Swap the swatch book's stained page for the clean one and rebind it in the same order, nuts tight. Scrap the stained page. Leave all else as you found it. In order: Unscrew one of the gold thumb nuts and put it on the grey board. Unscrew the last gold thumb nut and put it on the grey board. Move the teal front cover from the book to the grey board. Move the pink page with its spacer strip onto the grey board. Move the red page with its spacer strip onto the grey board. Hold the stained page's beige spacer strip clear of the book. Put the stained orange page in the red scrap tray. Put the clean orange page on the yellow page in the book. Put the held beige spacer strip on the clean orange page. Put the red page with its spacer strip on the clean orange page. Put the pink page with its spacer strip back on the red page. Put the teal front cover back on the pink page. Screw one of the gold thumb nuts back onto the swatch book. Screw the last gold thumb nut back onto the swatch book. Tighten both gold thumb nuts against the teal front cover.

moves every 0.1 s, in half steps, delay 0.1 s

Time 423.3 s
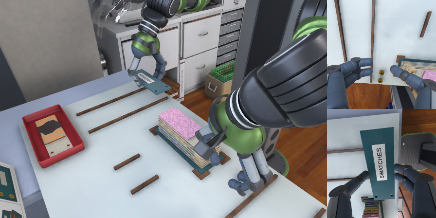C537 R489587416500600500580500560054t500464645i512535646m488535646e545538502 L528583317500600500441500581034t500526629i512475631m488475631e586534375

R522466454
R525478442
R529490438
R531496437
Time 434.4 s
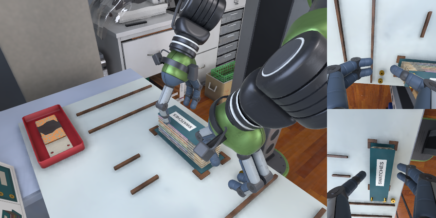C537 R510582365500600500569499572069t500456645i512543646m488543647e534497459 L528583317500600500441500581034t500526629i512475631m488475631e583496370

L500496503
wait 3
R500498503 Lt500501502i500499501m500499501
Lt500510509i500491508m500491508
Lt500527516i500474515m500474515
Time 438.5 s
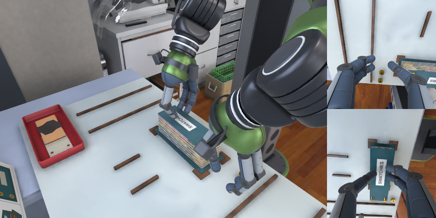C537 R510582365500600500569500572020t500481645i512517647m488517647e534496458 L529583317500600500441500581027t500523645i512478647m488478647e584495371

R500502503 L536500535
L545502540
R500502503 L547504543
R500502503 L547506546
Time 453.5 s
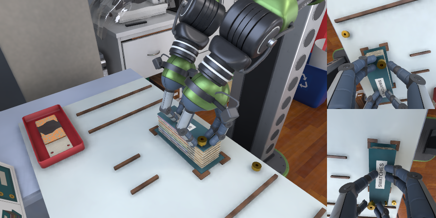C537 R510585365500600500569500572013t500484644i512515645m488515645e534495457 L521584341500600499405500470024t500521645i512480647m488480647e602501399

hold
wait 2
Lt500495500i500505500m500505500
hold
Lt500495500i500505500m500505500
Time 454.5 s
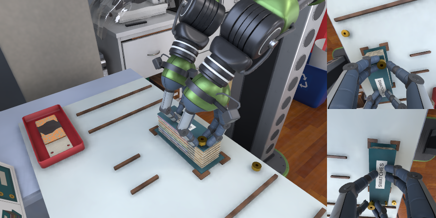C537 R510585365500600500569500572013t500484644i512515645m488515646e534495457 L521584341500600500405500469014t500519646i512488647m488487647e602501399

Lt500499500i500501500m500501500
Lt500495498i500503498m500503498
Lt500491497i500505497m500506497
Lt500490496i500507496m500508496
Li500507497
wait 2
L501498501500516500500
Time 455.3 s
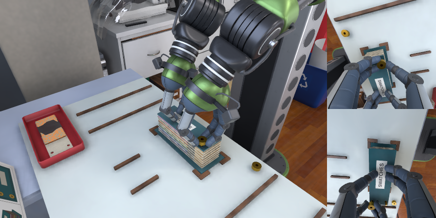C537 R510585365500600500569500572014t500484644i512515645m488515646e534495457 L521584341500600500405500469010t500517645i512490646m488490646e602501399

L501498501500550500500
L501498501500582500500
L501498501499600501500
L500498503500606503500
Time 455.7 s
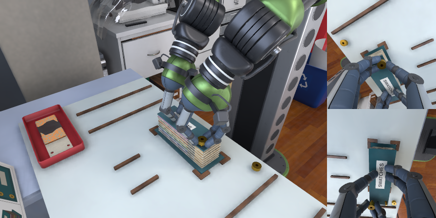C537 R510585365500600500569500572014t500484644i512515645m488515646e534495457 L521584341501600500400501501010t500517645i512490646m488490646e600501397

L499498501501608501500
L500498500503606500500
L500498500501606499500
L501498501500606500500
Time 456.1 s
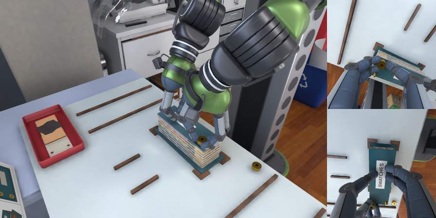C537 R510585365500600500569500572014t500484644i512515645m488515646e534495457 L521584341499600500421500561010t500517645i512490646m488490646e594500390

L500498503500606500500
L500498503501606499500
L501498501501606499500
L501498501501590499500
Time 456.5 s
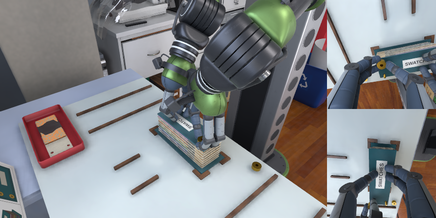C537 R510585365500600500569500572014t500484644i512515645m488515646e534495457 L521584341499600500475500597009t500517645i512490646m488490646e585498382

L501498501501554499500
Lm500506498
L500498503500506497500
hold
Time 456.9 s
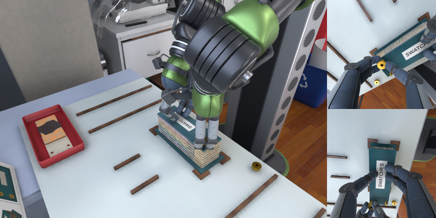C537 R510585365500600500569500572014t500484644i512515645m488515646e534495457 L521584341499600501506499600007t500515644i512490646m488491646e579495378

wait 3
Lt500496499i500504499m500504499
Lt500499500i500501500m500501500
Lt500501500i500499500m500499500
Lt500503500i500498500m500497500
Lt500504500i500496500m500496500
Lt500504500i500496500m500496500
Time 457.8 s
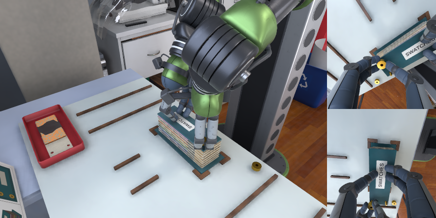C537 R510585365500600500569500572014t500484644i512515645m488515646e534495457 L521584341500600501507499600011t500516644i512488646m488489646e579495378

Lt500501500m500497500
Li500495500m500495500
Lt500500501m500495500
Lt500501501i500496500
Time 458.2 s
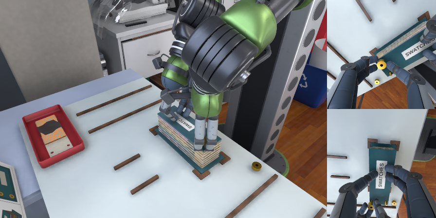C537 R510585365500600500569500572014t500484644i512515645m488515646e534495457 L521584341500600501507499600018t500519644i512483646m488483646e579495378

L501498501499486501500t500502501
L501500501499454501500
L501500501500420500500m500499500
L501498501500402500500
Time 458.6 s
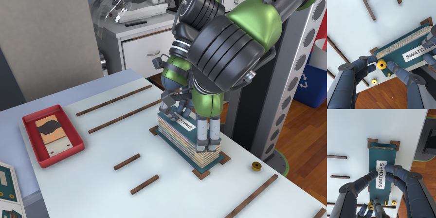C537 R510585365500600500569500572014t500484644i512515645m488515646e534495457 L521584341500600500491500600023t500521645i512480646m488481646e580496379

L501498501500396500500
L500498503499396501500
L500498503499394501500
Rt500498501 L501498504499394501500
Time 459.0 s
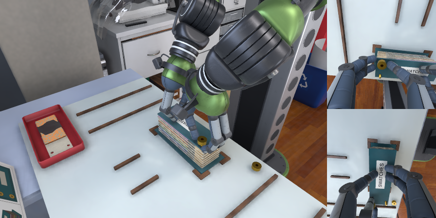C537 R510585365500600500569500572014t500484644i512515645m488515646e534495457 L521584341500600500433500575023t500521646i512480646m488480646e589499385

L503498503499394501500
L503498503499396501500
L500498503499396501500
L500500503499396501500
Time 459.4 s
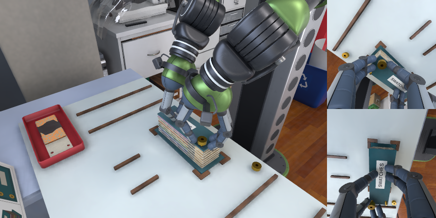C537 R510585365500600500569501572014t500484644i512515645m488515646e534495457 L522584341500600500402500518023t500521645i512480646m488480646e597501394

L499500501499408501500
L499498501499442501500
L497498503499474501500
L500498503
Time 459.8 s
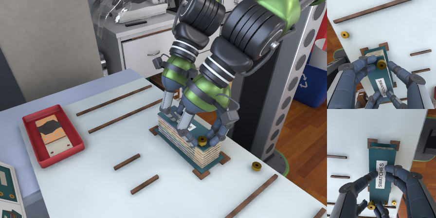C537 R510585365500600499569501572014t500484644i512515645m488515646e534495457 L521584341500600500405500470023t500521646i512480646m488480646e601501398

hold
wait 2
Lt500497500i500502500m500502500
Lt500495500i500504500m500505500
Lt500495500i500504500
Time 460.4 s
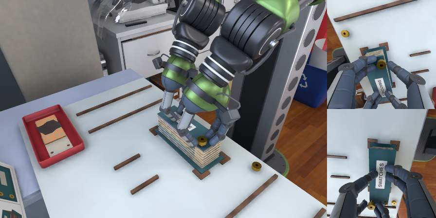C537 R510585365500600500569501572014t500484644i512515645m488515646e534495457 L521584341500600500405500469023t500520646i512481646m488480646e602501399

Lt500499500i500504500m500505500
Lt500501499i500504500m500505500
Li500504500m500505500
Li500504500m500505500
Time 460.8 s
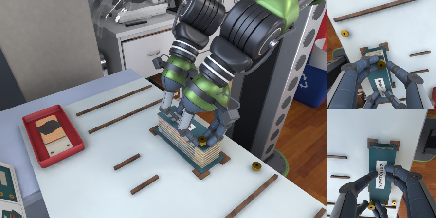C537 R510585365500600500569501572014t500484644i512515645m488515646e534495457 L521584341500600500405500469015t500519645i512486646m488486647e602501399

Li500505500m500499500
L499498501500502500500t500501500i500505500
L501500501500528500500t500499500i500501500m500503499
L501500501500564500500t500495498i500503498m500506498
L499500501500592500500t500496499i500502498
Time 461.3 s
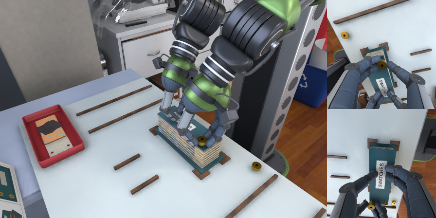C537 R510585365500600500569501572014t500484644i512515645m488515646e534495457 L522584341500600500402500478014t500520645i512489647m488488647e601501399

L499498501501604501500t500496499m500503499
L499498501501606501500t500495499i500502499m500503499
L499498501501606501500i500504499
L500498500500606500500t500494498i500505498m500504499
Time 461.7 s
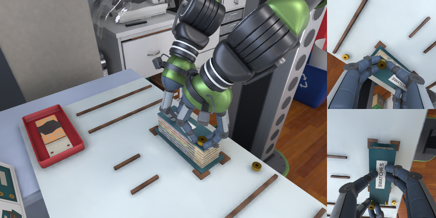C537 R510585365500600500569501572014t500484644i512515645m488515646e534495457 L521584341500600500408500539011t500518645i512489646m488490646e596501393

L500498500500606500500t500494498i500506498m500505498
L500498500500606500500t500493498m500506498
L500498500501606499500
L500498503501606499500t500492497i500506498m500506498
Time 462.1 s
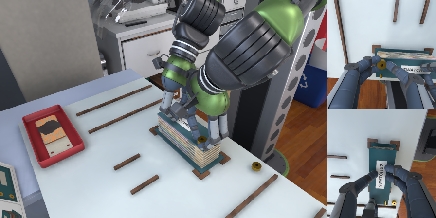C537 R510585365500600500569501572014t500484644i512515645m488515646e534495457 L521584341499600500451500587010t500517645i512490646m488490646e588499385

L500498503501602499500
L500498503501576499500
hold
hold
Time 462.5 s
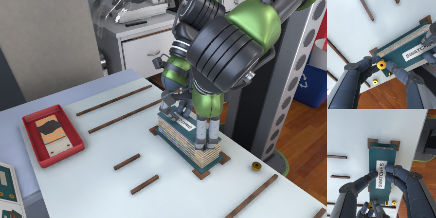C537 R510585365500600500569500572014t500484644i512515645m488515646e534495457 L521584341499600501504499600010t500517644i512490646m488490646e580496378

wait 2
Lt500496499i500504499m500504499
Lt500499500i500501500m500501500
Lt500501500i500499500m500499500
Lt500502500i500497500m500498500
Lt500504500i500496500m500496500
hold
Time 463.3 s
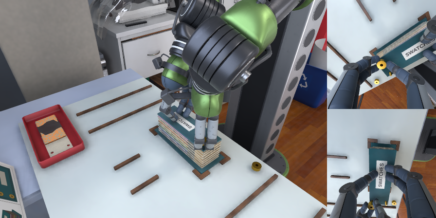C537 R510585365500600500569501572014t500484644i512515645m488515646e534495457 L521584341500600501506499600014t500519645i512487647m488488647e579495378

Lt500501500m500497500
Lt500498500i500495500m500494500
Lt500499500
hold
L501500501499488501500i500498500
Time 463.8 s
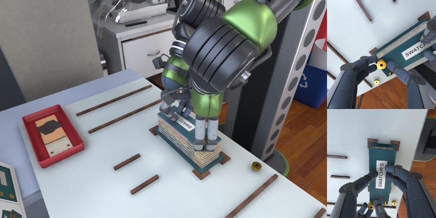C537 R510585365500600500569501572014t500484644i512515645m488515646e534495457 L521584341500600501506499600021t500520645i512482647m488482647e579495378

L501500501499454501500t500501501
L501498501500422500500
L501498501500402500500
L501498501500396500500
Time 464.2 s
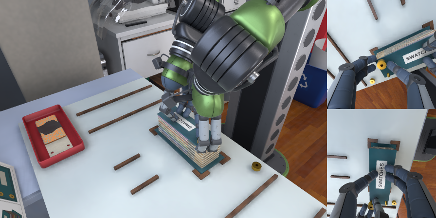C537 R510585365500600500569500572014t500484644i512515645m488515646e534495457 L521584341500600500483500599023t500521646i512480647m488480647e582497380

L500498503500394500500
L500498503499394501500
L500498503499394501500
L501498504499396501500
